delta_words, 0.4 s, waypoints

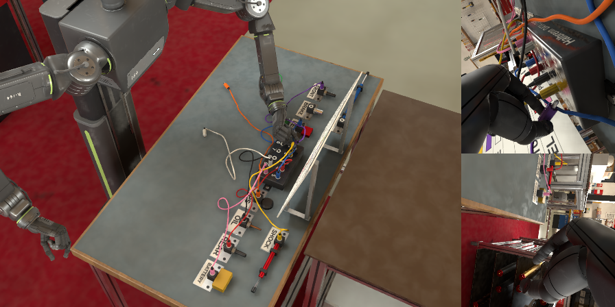R -505 1234 645, 14 71 -69, 98 0 19, 12, tips 13 22 105, 13 57 105, 6 36 62, -8 34 56, -18 33 50. L 177 1311 1097, 75 35 -56, 60 0 80, 2, tips 12 -28 104, 13 -49 106, 5 -37 56, -9 -35 50, -18 -34 45. Base. Camera 1381, -2 78 63, 100 3 0

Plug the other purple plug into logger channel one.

R right 0 open 1i500500500m500500500r500500499l500500500 L right 4 down 9 near 2 close 2t500493498i501507498m500500500r500500500l500500500 B500500500
